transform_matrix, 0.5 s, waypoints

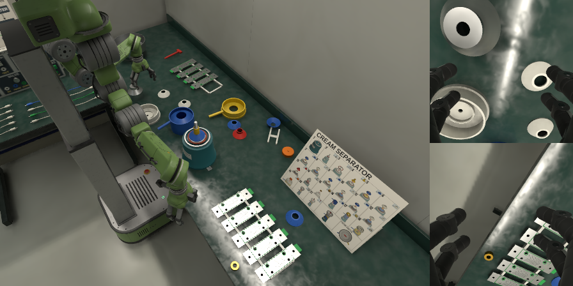R 96 -642 987, 0 0 -100, 86 51 0, 79, tips 19 -47 147, 18 48 147, -18 48 147, -18 -48 147. L 333 245 900, 1 -1 -100, 99 15 1, 101, tips 18 59 147, 18 -59 146, -18 -59 146, -18 59 146. Base. Camera -53 -1101 1919, 35 54 -77, 83 -56 -2
right matrix: -0.510 0.860 -0.002 0.096 0.860 0.510 0.001 -0.642 0.001 -0.001 -1.000 0.987; gripper: 0.079; thumb: 0.019 -0.047 0.147; index: 0.018 0.048 0.147; middle: -0.018 0.048 0.147; ring: -0.018 -0.048 0.147
left matrix: -0.147 0.989 0.009 0.333 0.989 0.147 -0.007 0.245 -0.009 0.008 -1.000 0.900; gripper: 0.101; thumb: 0.018 0.059 0.147; index: 0.018 -0.059 0.146; middle: -0.018 -0.059 0.146; ring: -0.018 0.059 0.146
base: 0.000 0.000 0.000

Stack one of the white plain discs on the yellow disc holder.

right matrix: -0.510 0.860 -0.003 0.096 0.860 0.510 0.001 -0.642 0.002 -0.002 -1.000 0.987
left matrix: -0.176 0.984 0.000 0.287 0.984 0.176 -0.001 0.289 -0.001 0.000 -1.000 0.878; thumb: 0.018 0.059 0.146
